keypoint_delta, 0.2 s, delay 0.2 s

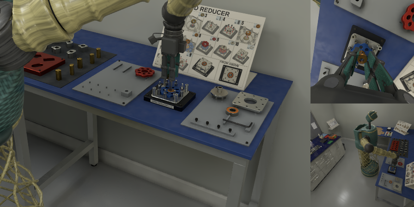R 82 622 1309, 0 100 0, 38 0 93, 25. Base. Camera 722, 2 50 87, 100 -5 0

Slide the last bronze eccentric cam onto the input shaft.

R505507499509501522488501478 B500500500
